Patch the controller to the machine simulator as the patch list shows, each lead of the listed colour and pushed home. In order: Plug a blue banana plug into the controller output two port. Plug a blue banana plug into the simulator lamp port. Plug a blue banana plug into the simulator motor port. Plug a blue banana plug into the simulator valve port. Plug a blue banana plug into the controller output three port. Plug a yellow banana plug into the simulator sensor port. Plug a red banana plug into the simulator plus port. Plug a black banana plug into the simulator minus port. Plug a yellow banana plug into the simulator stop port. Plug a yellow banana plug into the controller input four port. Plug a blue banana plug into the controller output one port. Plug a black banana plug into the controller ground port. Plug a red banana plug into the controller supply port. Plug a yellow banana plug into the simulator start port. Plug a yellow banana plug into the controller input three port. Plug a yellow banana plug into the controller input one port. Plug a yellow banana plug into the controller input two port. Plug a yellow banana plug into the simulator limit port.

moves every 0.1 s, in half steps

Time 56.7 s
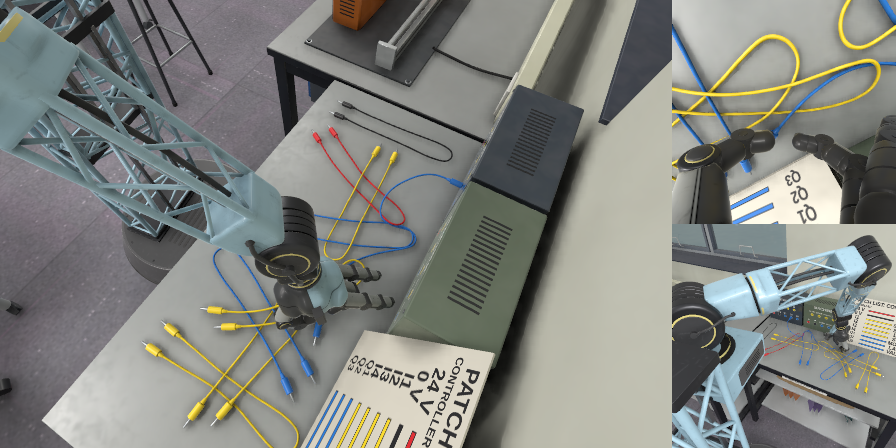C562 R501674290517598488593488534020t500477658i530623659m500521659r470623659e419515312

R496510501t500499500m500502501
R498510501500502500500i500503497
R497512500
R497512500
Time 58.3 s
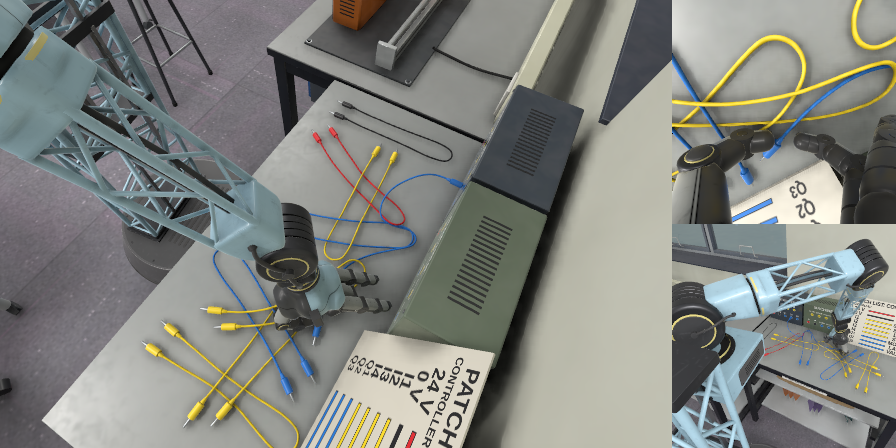C562 R500679290517598487594488533022t500476658i530622659m500522660r470623658e421518313

Rt500502500i500503498m500498500
Rt500505500m500495500
hold
Rt500504500m500495500
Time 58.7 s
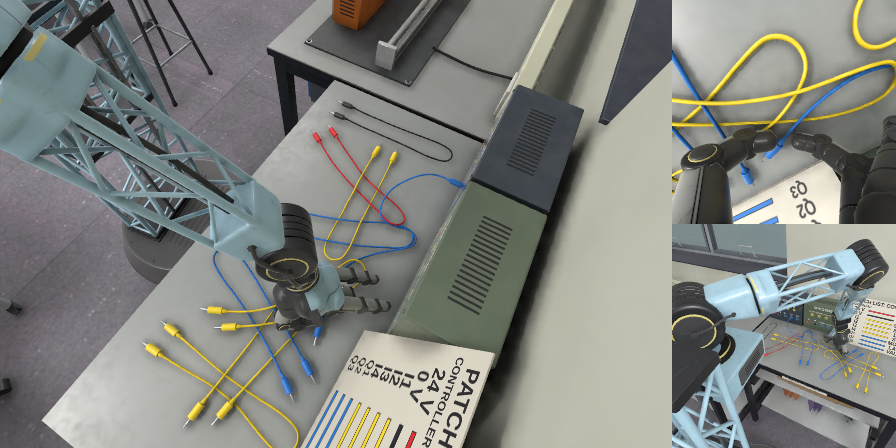C562 R500679290517598487594488533015t500480658i530624657m500518660r470623658e421518313

R501502502t500503500m500495500
Rt500503500m500495500
Rt500503500m500495500
Rt500504500m500495500
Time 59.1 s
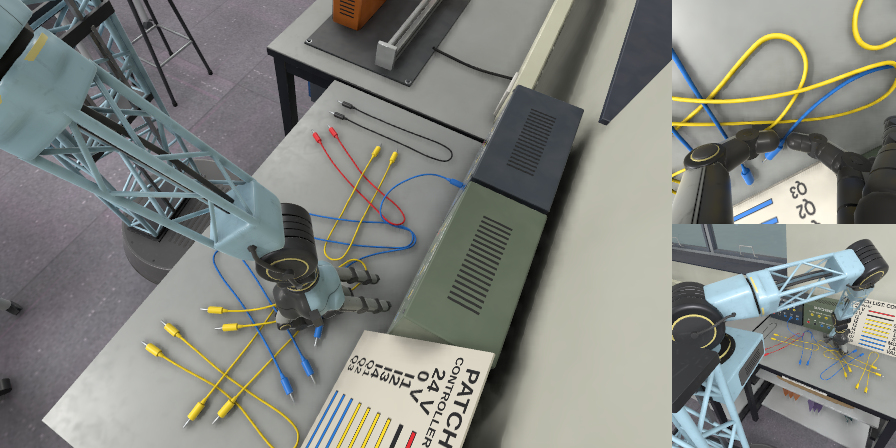C562 R500679290517598487594488533007t500482658i530625657m500513660r470623658e421518313

Rt500504500m500495500
Rt500504500m500495500
Rt500505500m500495500
Rt500505500m500495500
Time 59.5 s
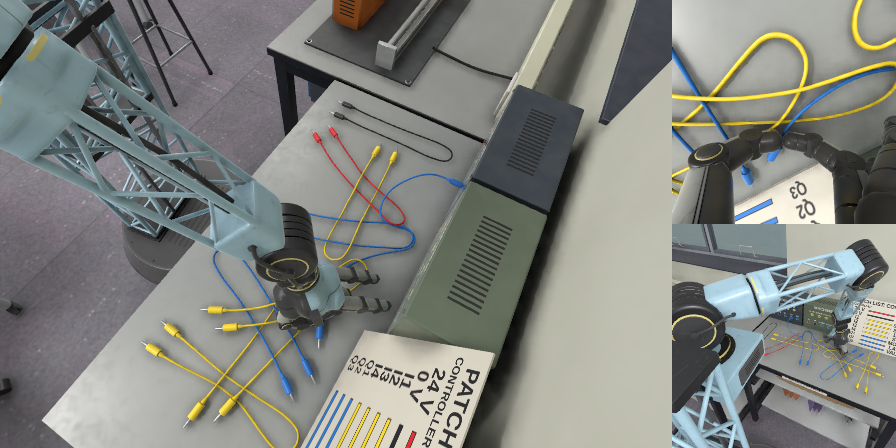C562 R500679290517598487594488533000t500486659i530625657m500508661r470623658e421518313

Rt500505499m500494499
Rt500502498m500497498
Rt500507495i500496504m500488492r500499501
Rt500512491i500493506m500480486r500495504
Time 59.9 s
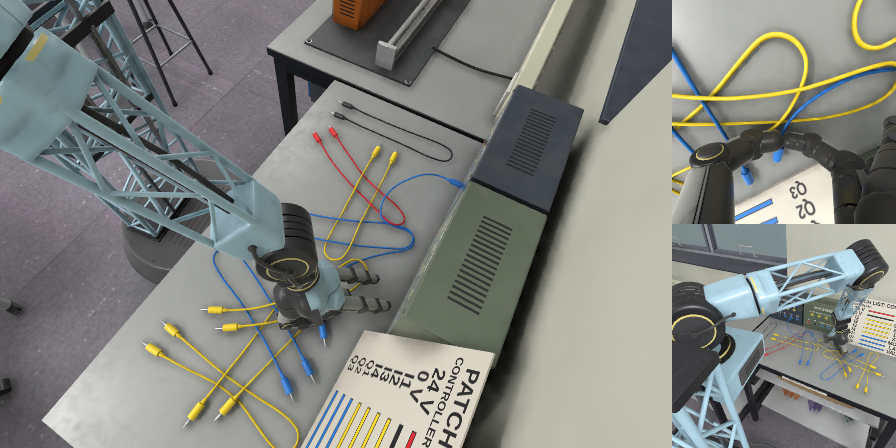C562 R500679290517598487594488533000t500487658i530624658m500507661r470623659e421518313

Rt500515490i500493506m500476483r500492507
R500500500i500492506m500477484r500491507
R498498501i500492506r500492506
R491490505i500492506r500492506
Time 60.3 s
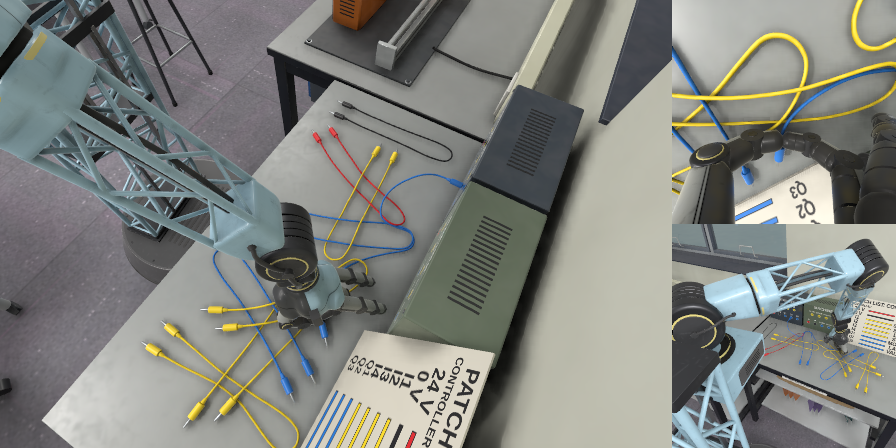C562 R500678290517598487594488533000t500487658i530614666m500506660r470613667e421518313

R482482512i500492505r500492505
R474472516i500492505
R474472516i500492505r500497502
R483484511i500492505r500496502
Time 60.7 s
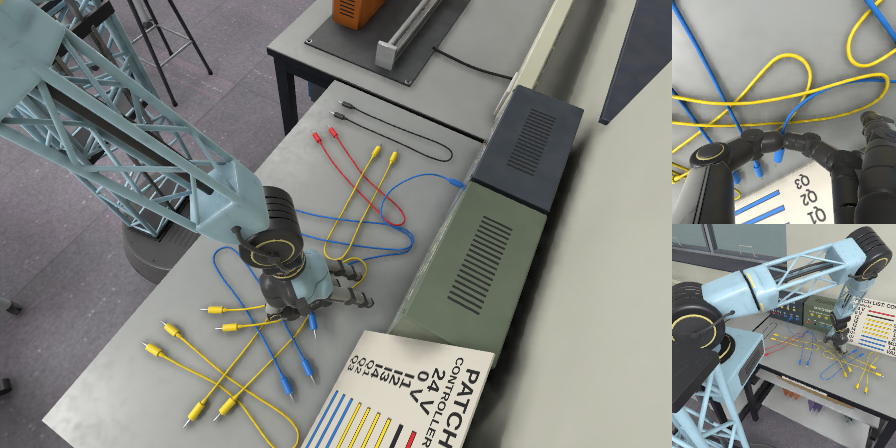C562 R495673293517598487594488533000t500487658i530604672m500506661r470606671e420510313

Ri500493504r500495503
R500500500i500496502r500497501
Ri500498501r500497501
Ri500498501r500497501
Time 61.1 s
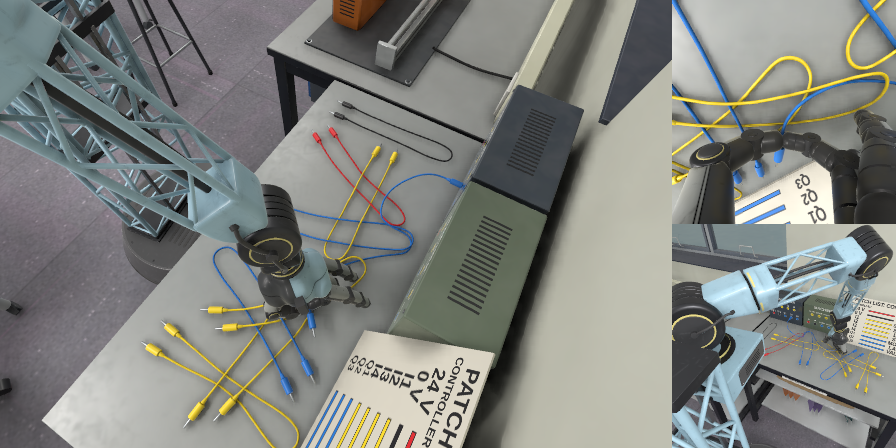C562 R495673293517598487594488533000t500487658i530599675m500506661r470601673e420509313

Rr500495502
Rr500495502
Rr500495502
Ri500499500
hold
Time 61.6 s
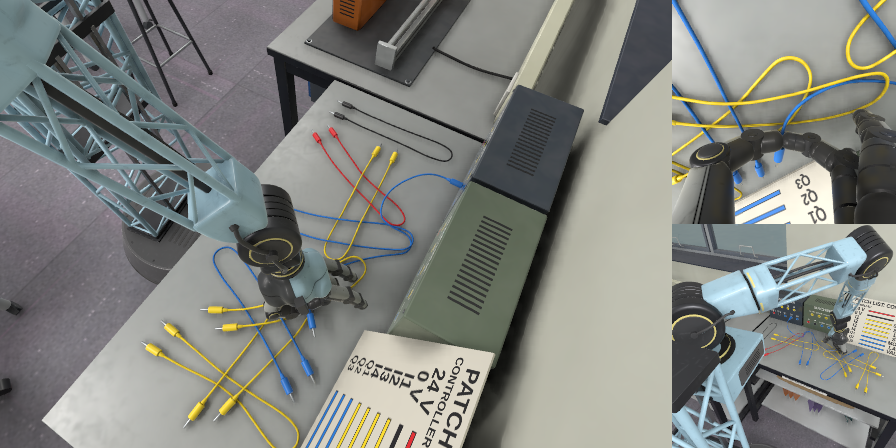C562 R495673293517598487594488533000t500487658i530597676m500506661r470595676e420509313

R501498502i500499500
R510488510500494500500i500498501
R525476521498486501500
R541464536497476502500e520478512
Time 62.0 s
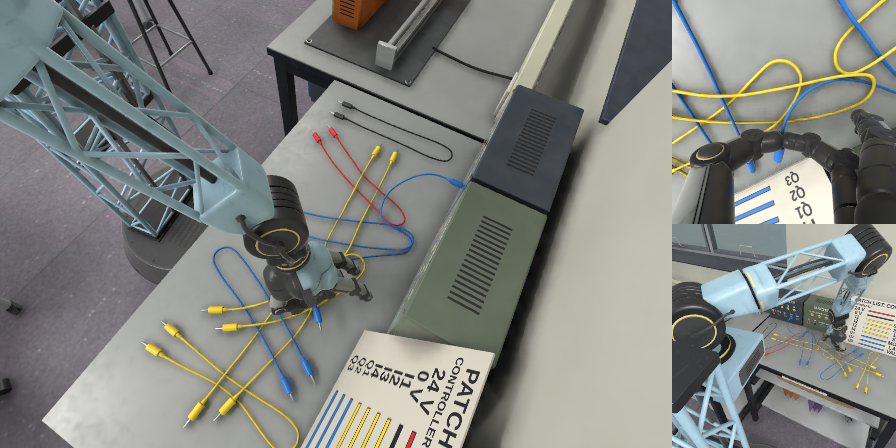C562 R498670296518598488591489540000t500487658i530595676m500506661r470595676e421507314

R557458549495466504500i500499500e525476516
R569464561492456503500e536484520
R579472567492450503500e546496522
R583490567492450503500e550508524
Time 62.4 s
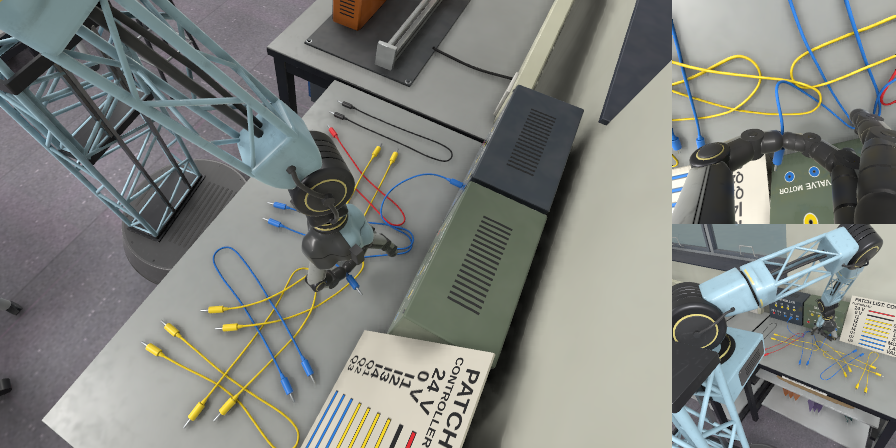C562 R512663308519598489576493565000t500487658i530594676m500506661r470595676e428503318

R587504558491450502500e551526523
R577520539491454502500e542540518
R566530519494460499500
R550530501496470498500
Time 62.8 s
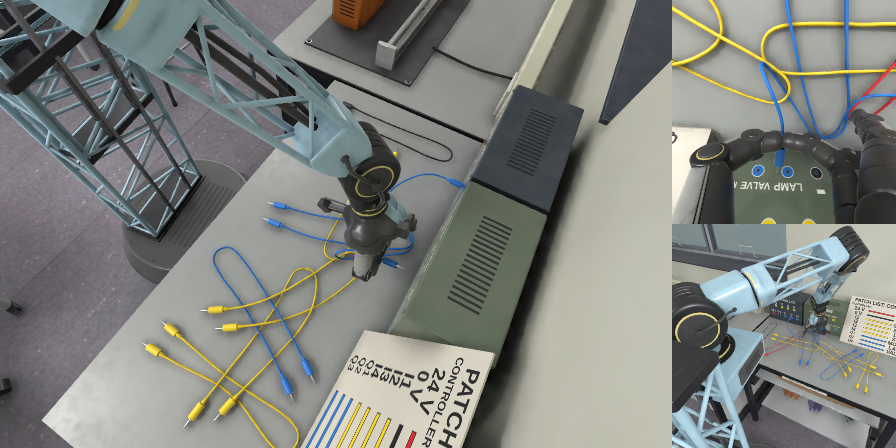C562 R530667317521597491546499589000t500487658i530595676m500506661r470595676e438512322

R535522493496480498500
R517512492
R505504496499498498500
hold
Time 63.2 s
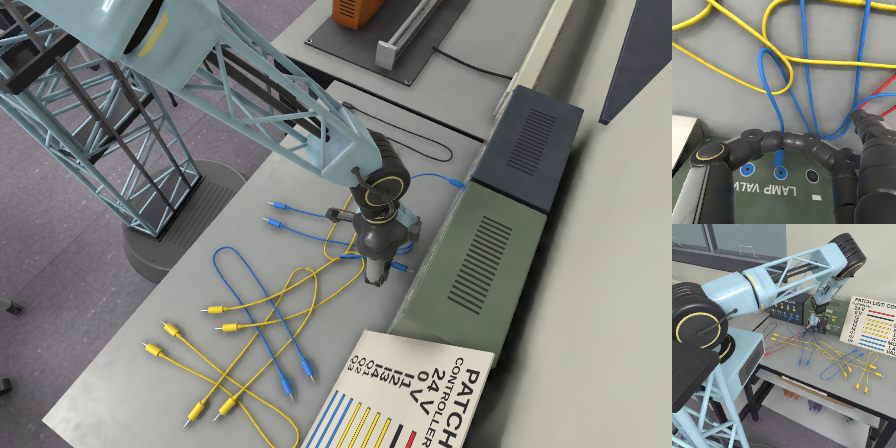C562 R534670316522597491540500592000t500487658i530595676m500506661r470595676e440518323

hold
hold
hold
hold
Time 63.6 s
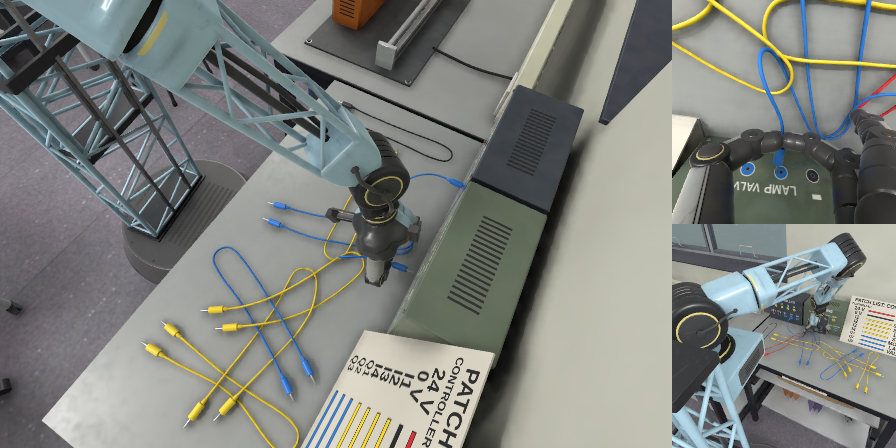C562 R534670316522597491540500592000t500487658i530595676m500506661r470595676e440517323

hold
hold
hold
R502502503
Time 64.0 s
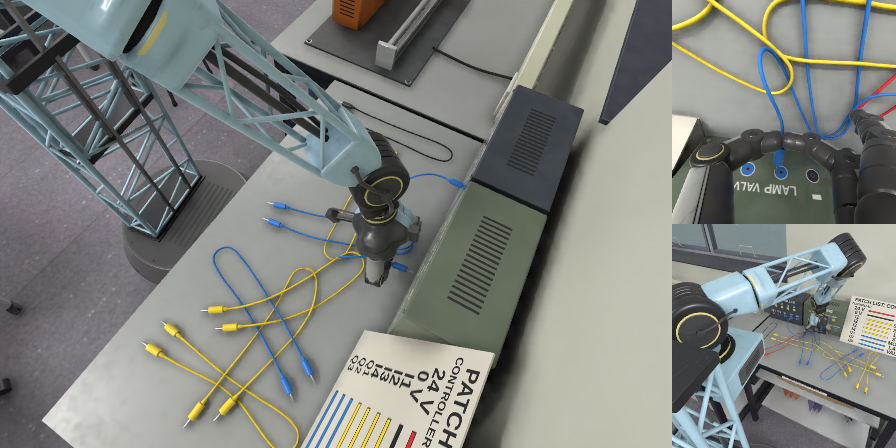C562 R534670316522597491540500592000t500487658i530595676m500506661r470595676e440517323

R507506505
R509506508
R508506507
R505502503
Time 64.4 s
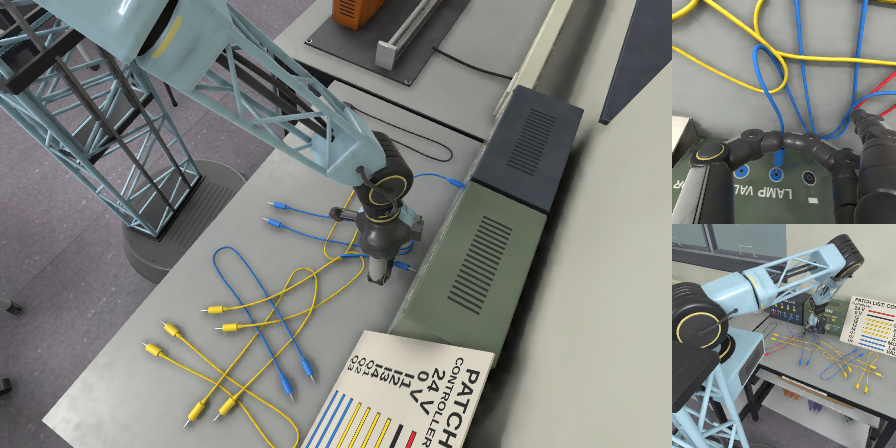C562 R535671317522597491540500592000t500487658i530595676m500506661r470595676e441519324

hold
hold
hold
hold
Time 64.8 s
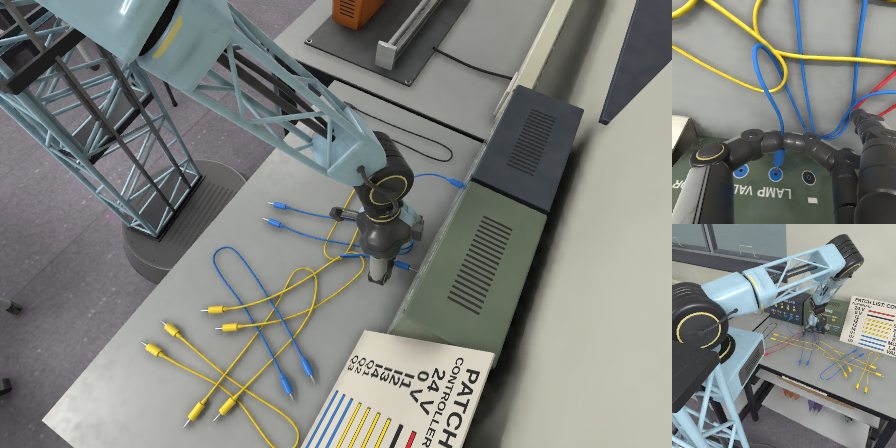C562 R536671317522597491540500592000t500487658i530595676m500506661r470595676e441519324

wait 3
R502500499
R503498498
R505498496
R509502495
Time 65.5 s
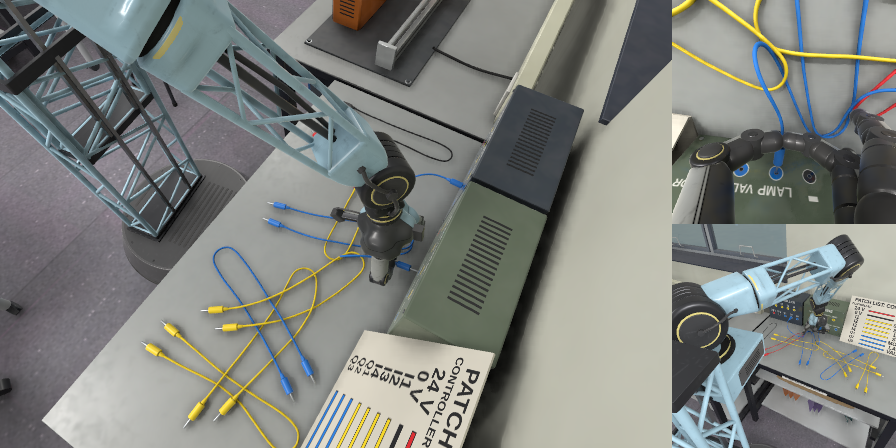C562 R536671316522597491540500592000t500487658i530595676m500506661r470595676e441519324

R509504495
R506498498
R503490500
R502486499
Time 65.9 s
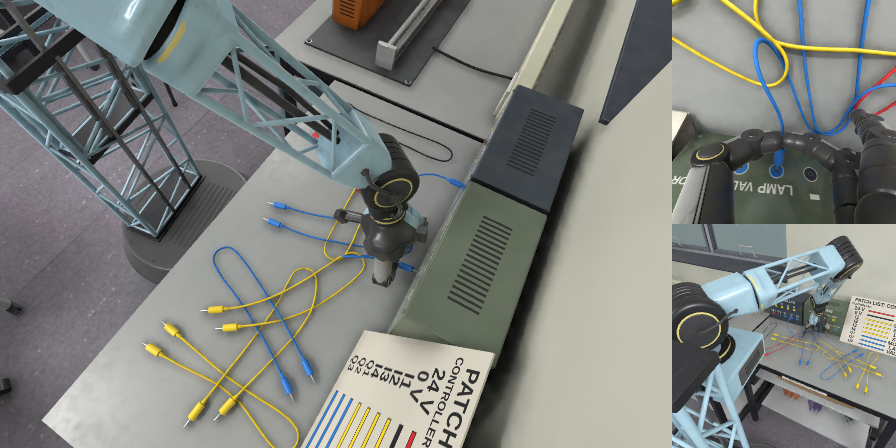C562 R537670316522597491540500592000t500487658i530595676m500506661r470595676e442520324

R502488499e491496495
R503488498
R504486499
R506488498
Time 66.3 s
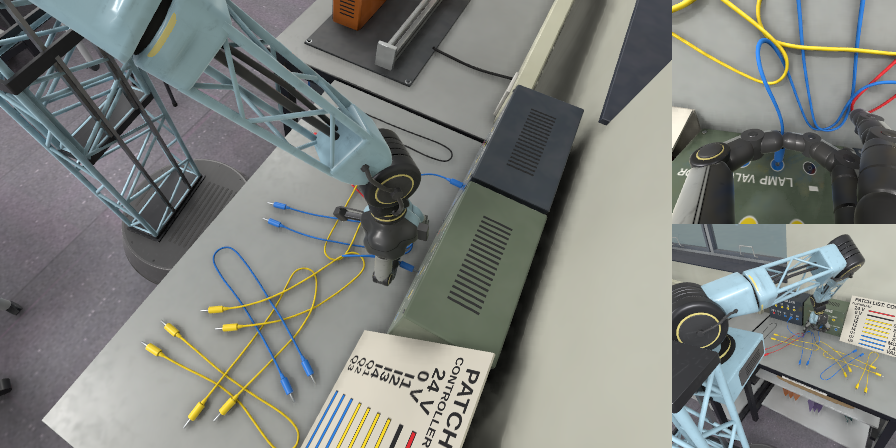C562 R537668316522597491540500592000t500488658i530595676m500506661r470595676e441518323

R509492495
R511496494
R511498494
R512498493
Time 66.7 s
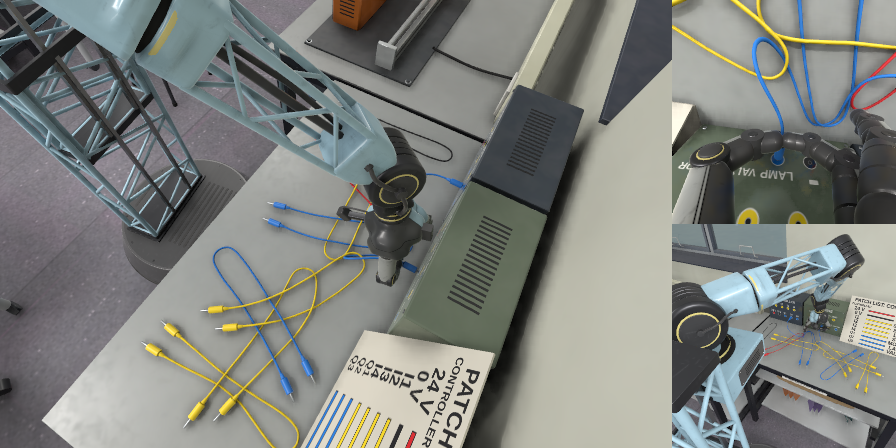C562 R539667315522597491540500591000t500488658i530595676m500506661r470595676e441519323

R515498493
R515498493
R515498490
R511500494
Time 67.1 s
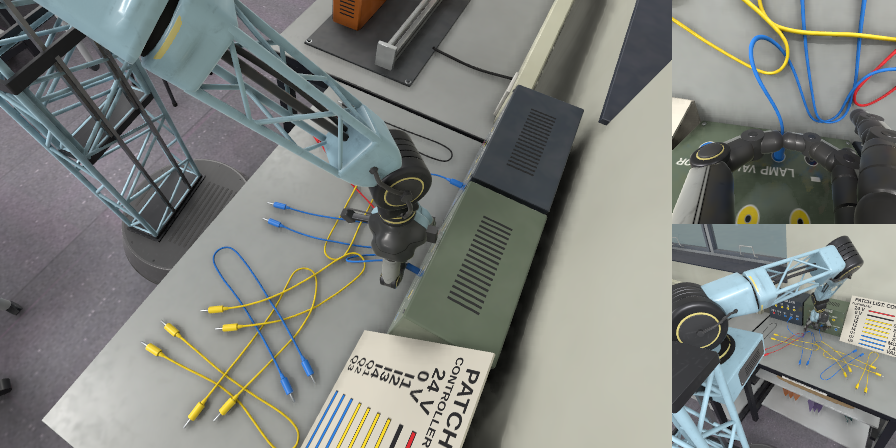C562 R540667314522597491540500591000t500488658i530595676m500506661r470595676e441520324

hold
hold
R505496496t500514491i500501500m500478485r500501500
R502494496t500506495i500510495m500489491r500510495
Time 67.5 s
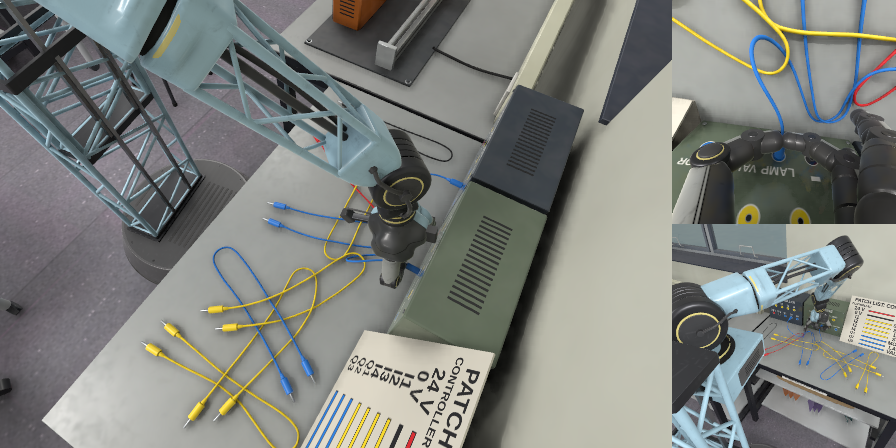C562 R540667314522597491540500591000t500488658i530595676m500506661r470595676e441520324

R503488495t500494498i500520489m500506497r500517491
R506482495t500488500i500519489m500516499r500525484
R508474497t500486501i500516489m500517500r500522485
R498472501t500490501i500513490m500513502
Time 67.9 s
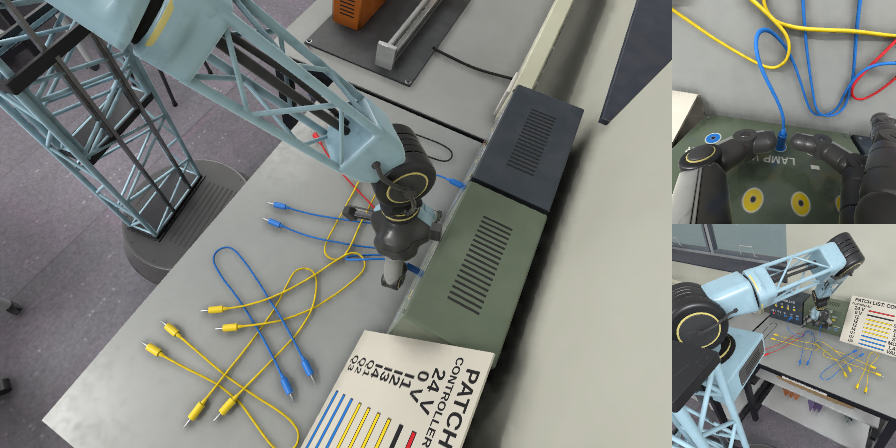C562 R541663313522597490540500592020t500477658i530616664m500521660r470621660e441517323

R486464508i500510492m500505501
R476460514t500499500e479454493
R469458509503506500500e474456490
R462462500506512501500e467458488
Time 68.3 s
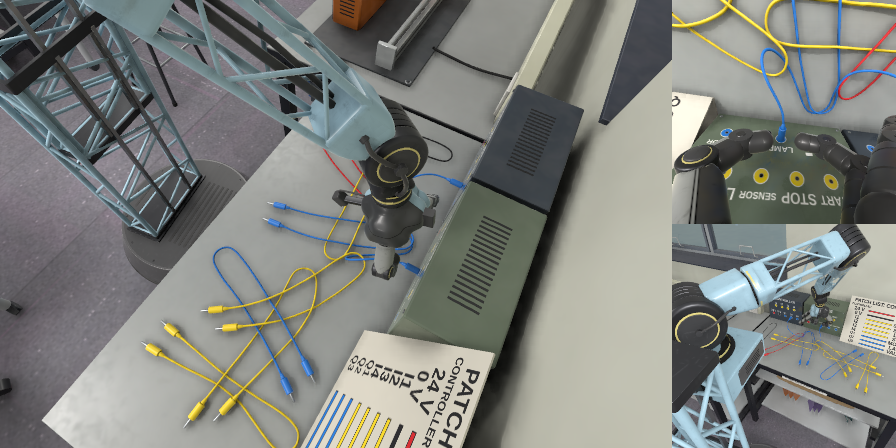C562 R535654315522597491543499590025t500475658i530625657m500523660r470624657e437508322

R446470477506516501500e453468479
R426482454507520499500
R412494434508520501500
R409502424508520501500
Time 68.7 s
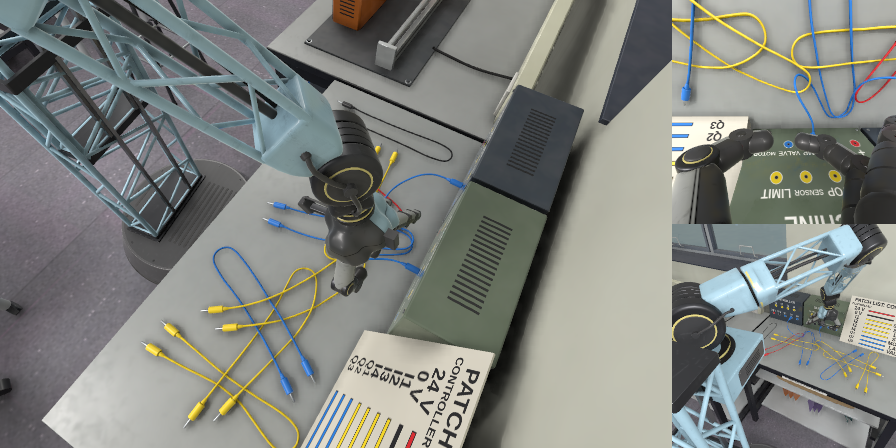C562 R519651304521597492556495583025t500475658i530625657m500523660r470624657e425501317

R412514422507520499500e419516462
R415524422507518499500
R418536419507518499500
R427546420506518498500
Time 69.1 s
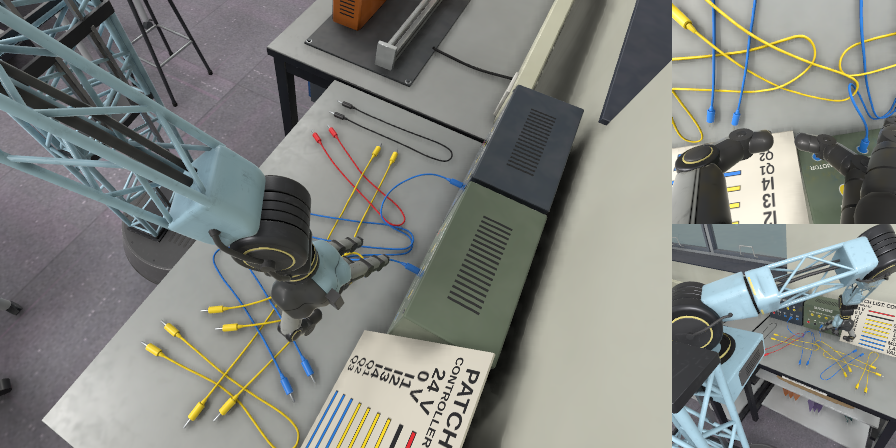C562 R503655289521598494566490575025t500475658i530625657m500523660r470624657e408506310

R439558433506518498500e449562477
R454560442504516499500e461568483
R472556456503512498500e480558491
R488544472502510499500e495542497
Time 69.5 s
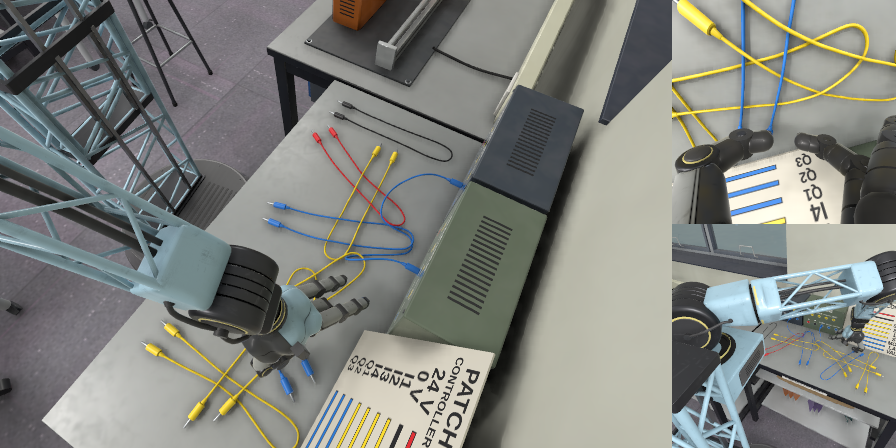C562 R492669275522597496574486565025t500475658i530625657m500523660r470624657e399520306

R496524488
hold
hold
hold
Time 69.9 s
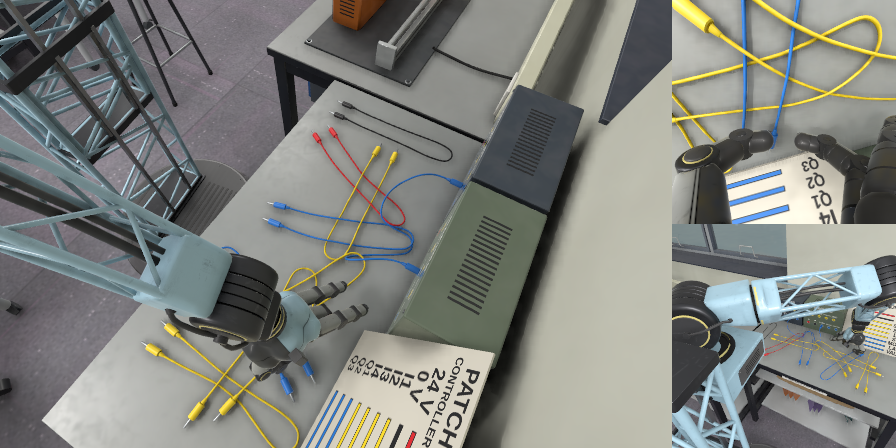C562 R492671275522598496575486564025t500475658i530625657m500523660r470624657e399523306

hold
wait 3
R502502499t500504500m500496500
R501506494t500502499m500497499
R499508493502500499500t500506498i500497502m500491496r500497503
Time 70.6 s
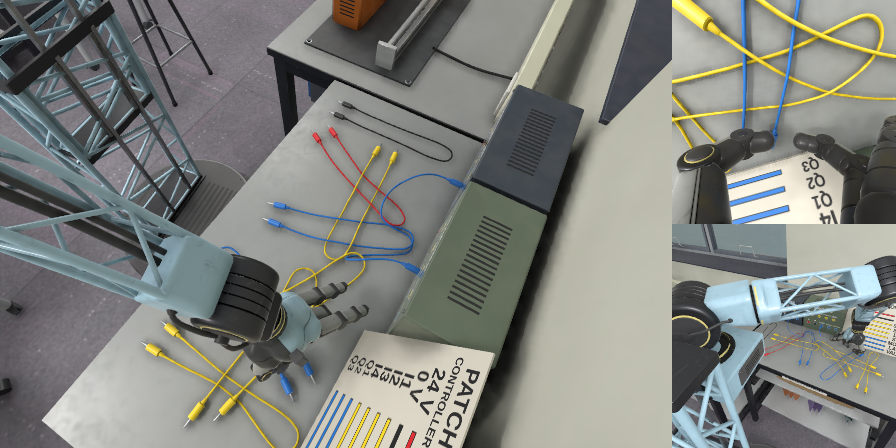C562 R492672274522598496575486564020t500477658i530625657m500521660r470624657e399523306

R499508493t500502500i500500499m500498500r500500499
R499508493t500502499i500500499m500496498r500499500
R501508494t500506497i500495504m500490496r500497503
R501508494t500500501i500502499m500501502r500502498
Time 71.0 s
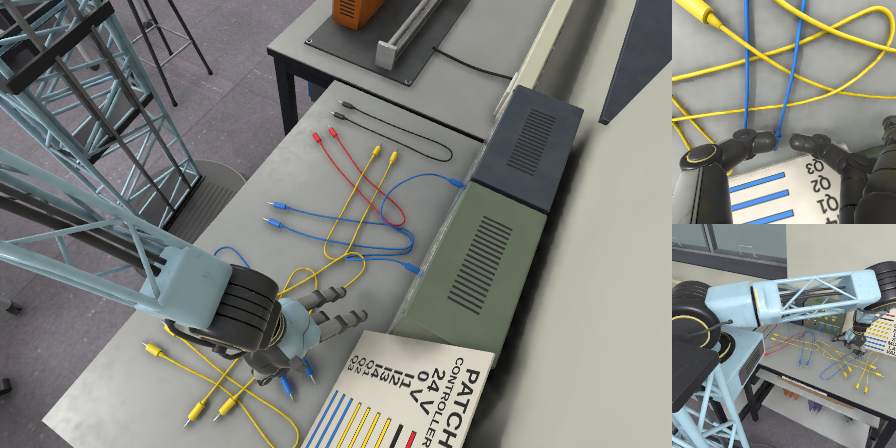C562 R492674273522597496575485564011t500480656i530623658m500515657r470623658e398526305

R501510494i500502499
R500510497
R502512499m500503501r500505496
R500512500r500505496
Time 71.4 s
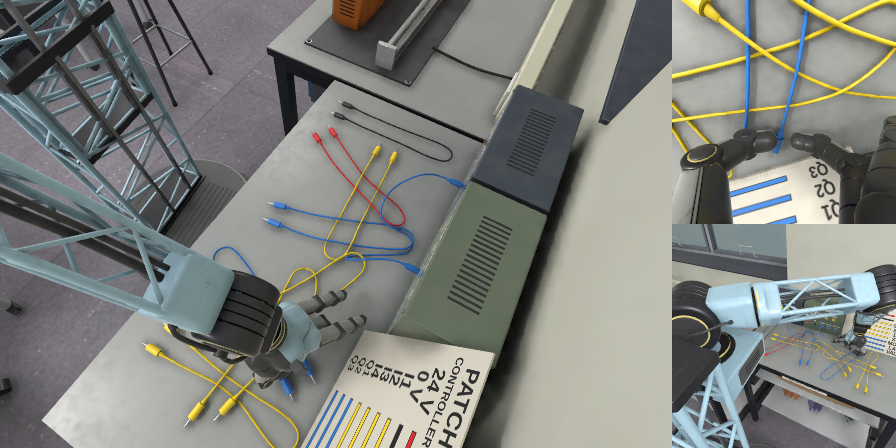C562 R492676272522597496575485564015t500480658i530625657m500518660r470620661e399529306

R500510500
R500510500
R500510500
R500510500
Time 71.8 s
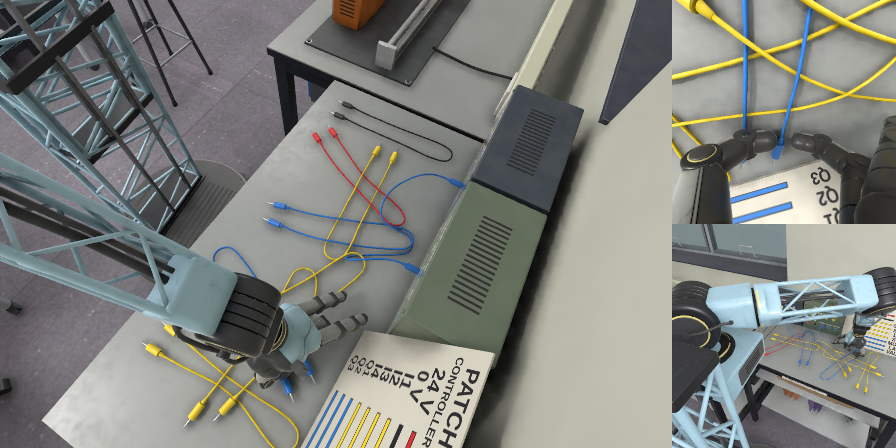C562 R492678272522597496575486564015t500480658i530625657m500518660r470625657e400530306

R500500500
hold
hold
hold
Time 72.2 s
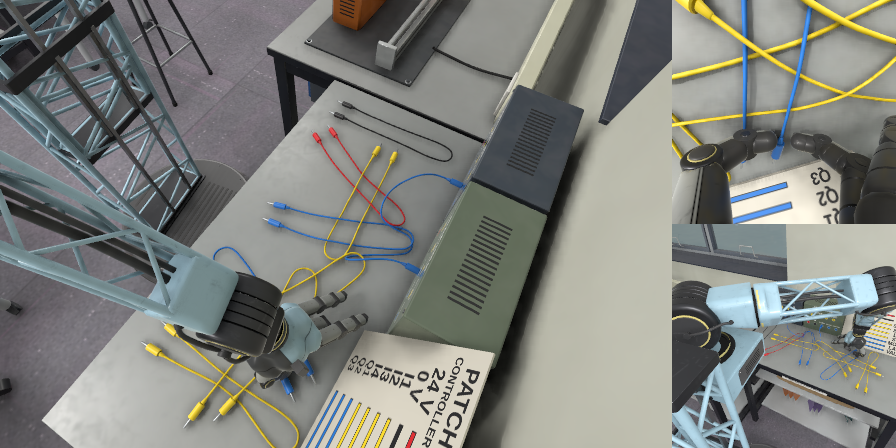C562 R492678272522598496575486564015t500480658i530625657m500518660r470625657e400530306

hold
hold
Rt500502500m500499500
Rt500505500m500495500
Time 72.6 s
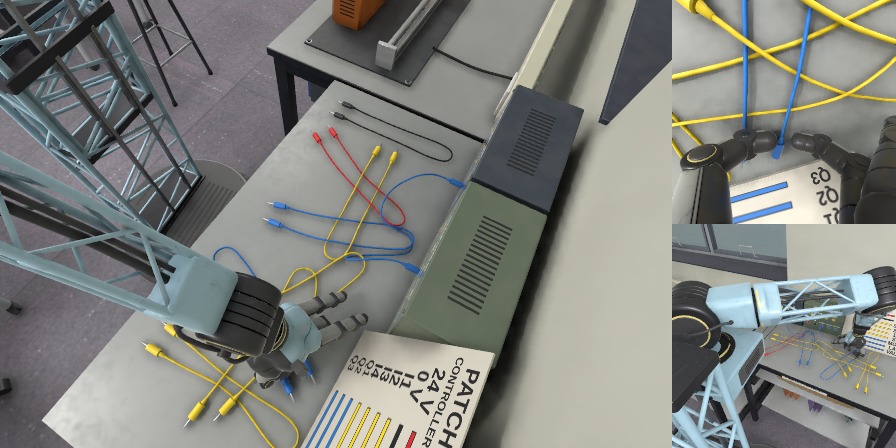C562 R492678272522597496575486564015t500480658i530625657m500518660r470625657e400530306

Rt500505500
Rt500505500m500495500
R500500500t500504500m500495500
Rt500503500m500495500
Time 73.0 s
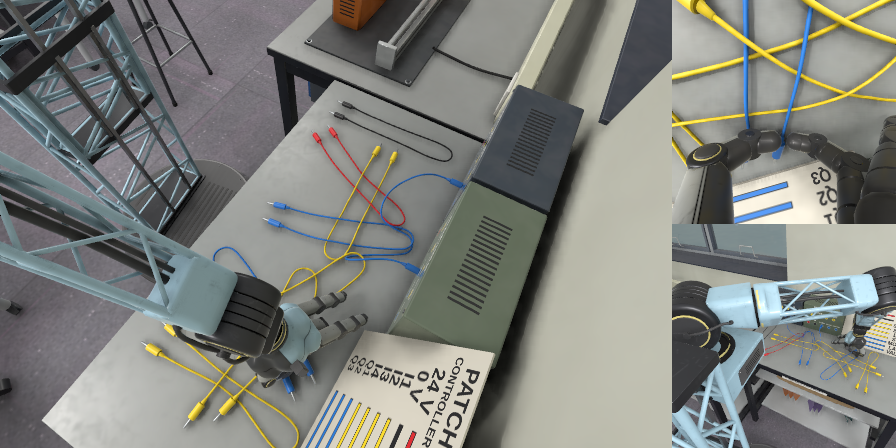C562 R492678272522597496575486564004t500485658i530625657m500512660r470625657e400530306

Rt500504500m500495500
Rt500504500m500495500
Rt500504500m500495500
Rt500504500m500494500
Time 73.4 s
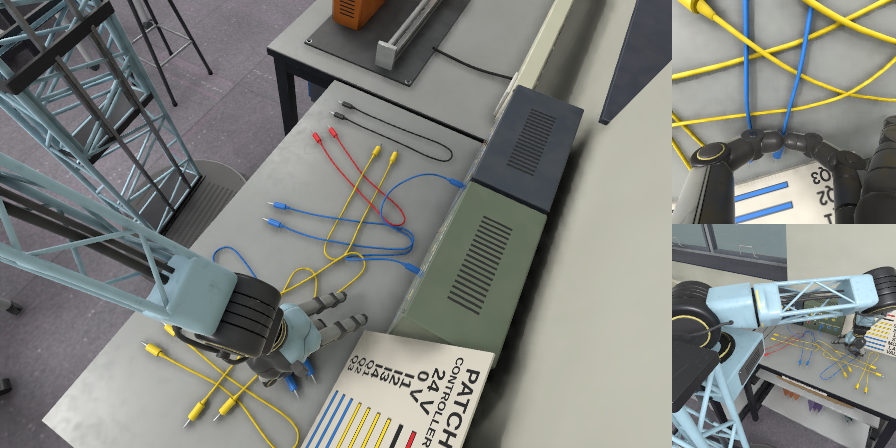C562 R492678272522597496575486564000t500488658i530625657m500508661r470625657e400530306

Rt500505499m500495499
Rt500502498m500496497
Rt500508495i500497503m500487492r500497502
R501494504t500512492i500493506m500481487r500493506
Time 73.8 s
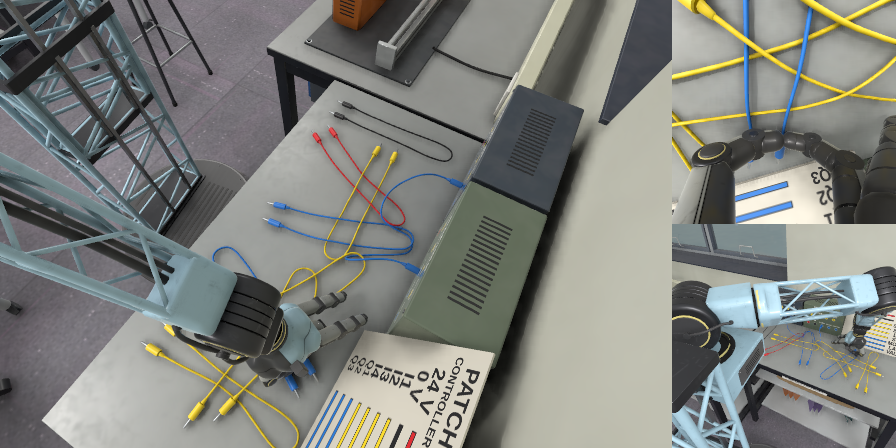C562 R492678272522597496575486564000t500488659i530624657m500507661r470624658e400530306

R499484508t500511493i500493506m500483489r500493506
R500474513t500508495i500492506m500487492r500492506
R500470516i500492506r500492506
R500480510t500509494i500492506m500486491r500492506
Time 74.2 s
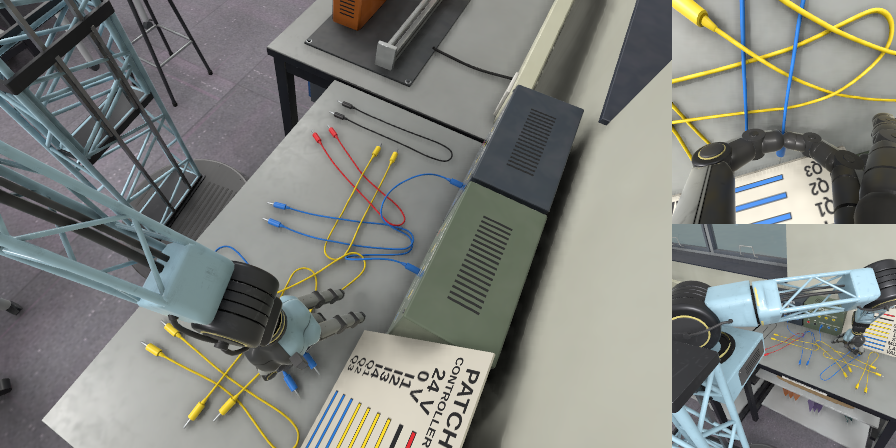C562 R492673274522597496575486564000t500489659i530615665m500507662r470614665e399524306

R501492504i500492505r500492505
Ri500492505m500485491r500492505
Rt500510494i500493504m500485490r500492505
Ri500492504m500484490r500492505
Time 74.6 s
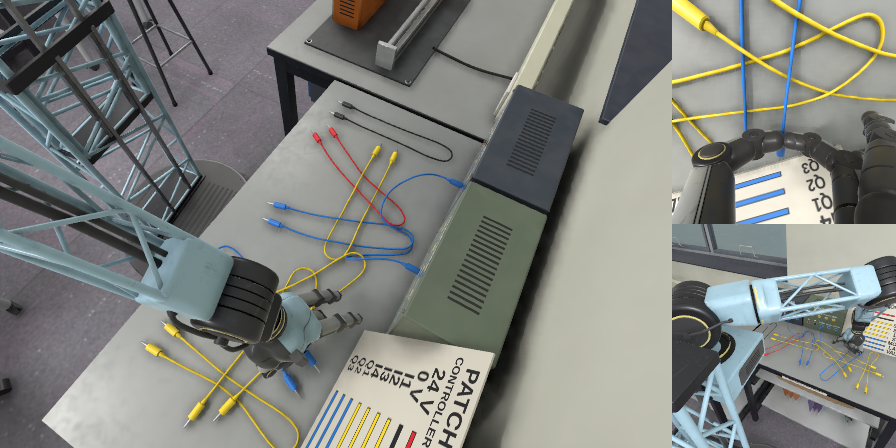C562 R492672275522597496575485564000t500489659i530606671m500507662r470605671e399523306

Rt500510493i500493504r500493504
Ri500494503m500483489r500496502
Rt500511493i500495502
R505494506m500482488r500498500
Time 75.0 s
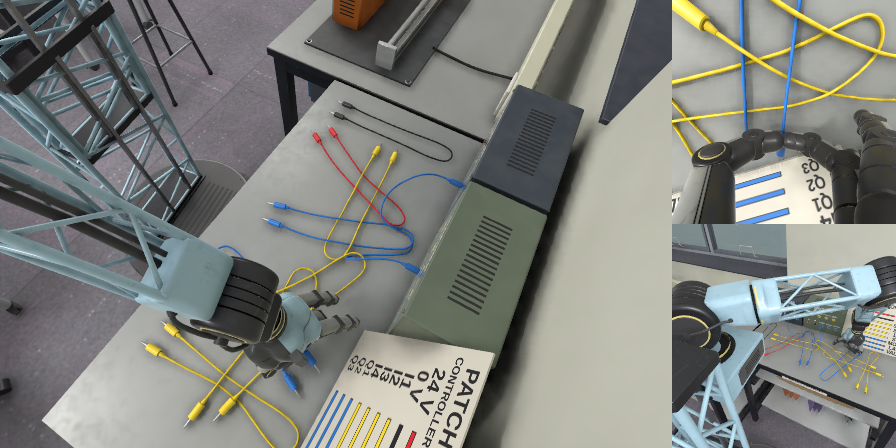C562 R492672275522597496575485564000t500489659i530598675m500507662r470599675e399523306

R515484516500494497500i500497501
R528472526498488494500t500512492r500497501
R538464539499484493500m500481487r500497501e500484500
R551462549501480492500e498486501
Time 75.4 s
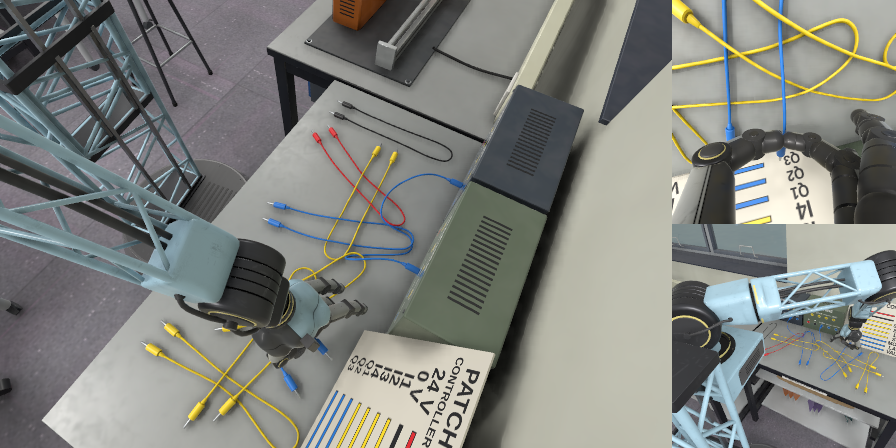C562 R498667280526597497569483570000t500489659i530595676m500507662r470596676e400520306

R559470558501474489500t500513491m500479485e503500500
R564478559500472487500t500515490m500477484e503512500
R566488560502470486500t500515489m500476482e504532499
R557494546503472488500e495544497
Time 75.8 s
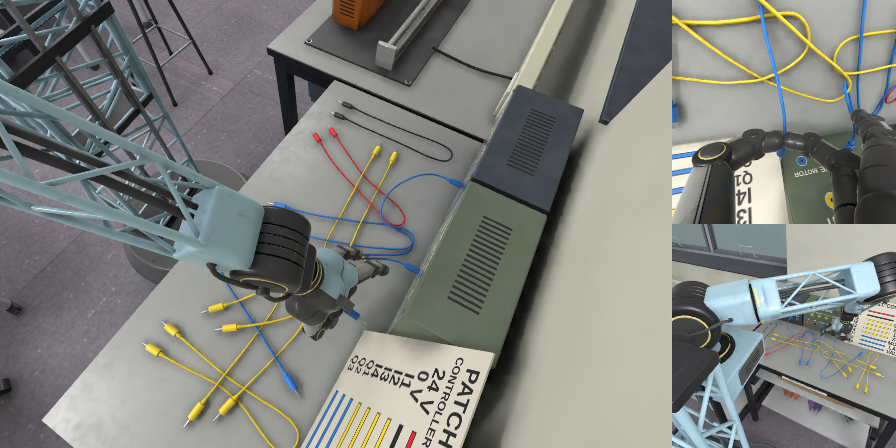C562 R512662293534594504552478583000t500489659i530595676m500507662r470594676e401522306

R543502522504476489500
R531512506504482492500
R520524497
R516528495500498497500
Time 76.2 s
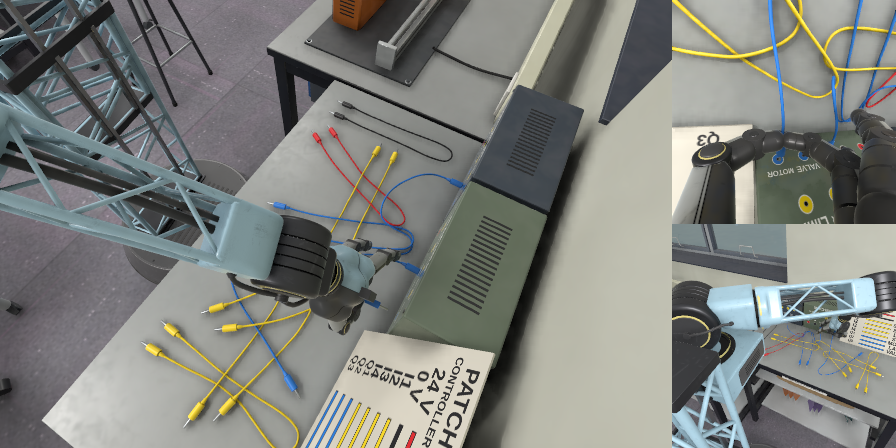C562 R519663296538592511539474588000t500489659i530595676m500507661r470594676e401533306

R515524493
R511516491
R508510494
R506506498
